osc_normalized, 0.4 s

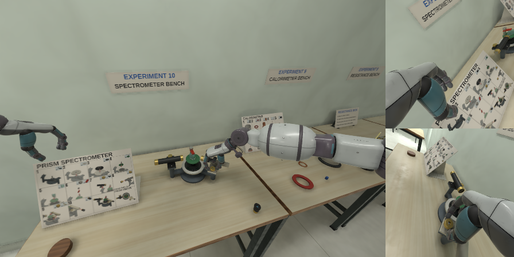R 659 -211 1004, -2 0 -100, 49 87 -1, 14, tips 12 36 153, 34 85 155, 9 56 87. L 663 517 1207, 0 0 -100, -94 34 0, 52, tips 21 -22 153, 33 -94 154, 9 -95 154. Base. Head -9 29. Camera 144 -14 1555, 87 -13 -48, -15 -99 0

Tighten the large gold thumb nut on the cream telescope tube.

[0.000, 0.000, 0.000, 0.000, 0.000, 0.000, 0.99, 0.022, 0.070, -0.004, -0.016, -0.070, -0.008, 0.000, 0.000, 0.000, 0.000, 0.000, 0.000, 0.000, 0.000, 0.000, 0.12, 0.000, 0.000, 0.000, 0.000, 0.000, 0.000, 0.000, 0.000, 0.000, 0.000, 0.000, 0.000, 0.000, 0.000]
